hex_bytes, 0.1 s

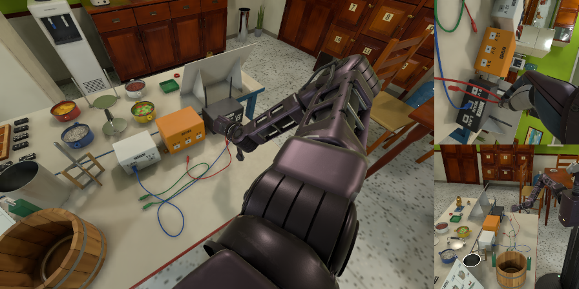R 32 514 513, 25 54 80, -95 1 30, 0, tips 13 33 106, 14 45 106, 6 38 53, -9 35 47, -19 35 43. Base. Head -52 51. Camera 687, 0 78 63, 100 0 0

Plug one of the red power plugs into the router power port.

800800800800800800FFF800800800800800800800800800800800800800800800800800800800800
